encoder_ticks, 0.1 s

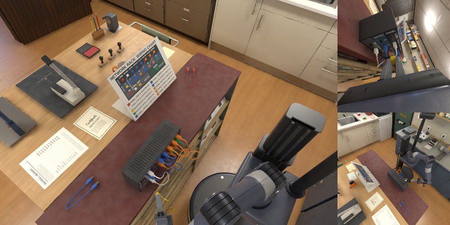R joints 22 62 78 110 -104 54, 368 -339 982, -72 -69 -3, -4 -1 100, 13. Torso joints 512. Base. Camera 567 -151 2005, -47 -33 -82, -57 82 0
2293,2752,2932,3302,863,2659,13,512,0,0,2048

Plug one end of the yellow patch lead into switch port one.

2308,2791,2907,3301,850,2662,0,512,0,0,2048
